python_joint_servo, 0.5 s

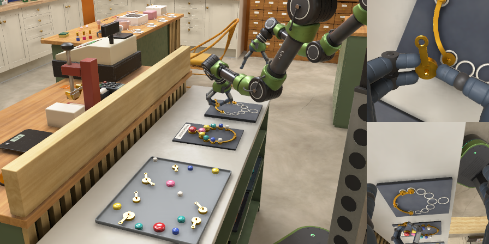R joints 9 37 69 36 -83 146, 700 -230 993, -14 22 -97, -84 -54 0, 126, tips 0 -75 146, 12 74 147, -12 74 147. L joints -4 22 77 35 -103 59, 626 114 881, 30 -4 -95, -58 -80 -14, 18, tips 0 18 130, 12 -16 130, -12 -18 131. Torso joints 683. Base. Camera -712 1380 1608, 72 -57 -41, -62 -79 0
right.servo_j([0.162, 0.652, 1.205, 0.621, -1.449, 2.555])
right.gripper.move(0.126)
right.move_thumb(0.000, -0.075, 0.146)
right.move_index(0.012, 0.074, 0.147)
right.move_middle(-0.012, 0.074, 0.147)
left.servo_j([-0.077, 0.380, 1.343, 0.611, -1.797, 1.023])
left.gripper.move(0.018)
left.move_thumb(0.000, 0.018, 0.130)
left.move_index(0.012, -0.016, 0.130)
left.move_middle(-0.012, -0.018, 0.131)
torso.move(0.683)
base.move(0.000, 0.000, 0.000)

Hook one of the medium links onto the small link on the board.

left.servo_j([-0.215, 0.462, 1.205, 0.700, -1.567, 1.472])
left.gripper.move(0.003)
left.move_thumb(0.000, 0.015, 0.128)
left.move_index(0.012, -0.013, 0.129)
left.move_middle(-0.012, -0.015, 0.129)
base.move(0.000, 0.000, 0.001)
